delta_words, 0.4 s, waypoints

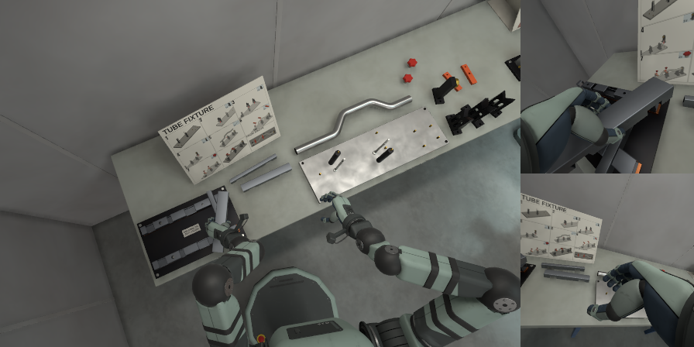R 187 957 141, -45 89 4, 6 -1 100, 47, tips 12 10 105, 18 69 105, 3 69 106, -11 69 102. L -157 1144 124, 5 90 42, 99 0 -11, 35, tips 13 -15 104, 18 -63 105, 3 -63 105, -11 -62 102. Base. Camera 1258, -1 97 26, 100 1 0

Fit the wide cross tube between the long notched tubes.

R right 0 tipaway 0 open 1t500500500r500500500 L left 98 down 13 near 15 tipnear 1 ccw 24 tipleft 1 close 14t501479495i500512497m500507498r500503500 B500500500
